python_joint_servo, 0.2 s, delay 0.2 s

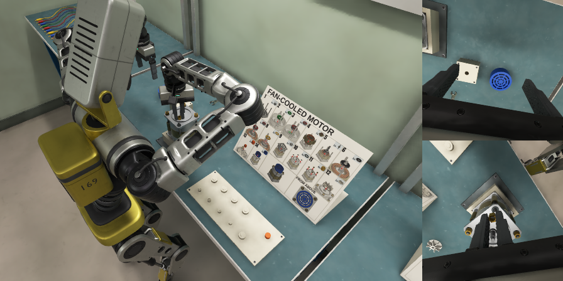R joints 116 12 -91 110 -64 86 -146, 298 24 212, -1 0 -100, -89 46 0, 12. L joints 126 75 -105 115 108 -104 42, 352 334 226, 0 0 -100, 0 100 0, 110. Torso joints 430. Base. Camera -79 -614 863, 43 53 -73, 77 -64 0
right.servo_j([2.027, 0.206, -1.586, 1.917, -1.118, 1.500, -2.544])
right.gripper.move(0.012)
left.servo_j([2.206, 1.304, -1.826, 2.011, 1.878, -1.819, 0.724])
left.gripper.move(0.110)
torso.move(0.430)
base.move(0.000, 0.000, 0.000)

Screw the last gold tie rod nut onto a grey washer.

right.servo_j([2.020, 0.186, -1.578, 1.906, -1.129, 1.497, -2.568])
right.gripper.move(0.007)
left.servo_j([2.205, 1.304, -1.826, 2.011, 1.878, -1.819, 0.724])
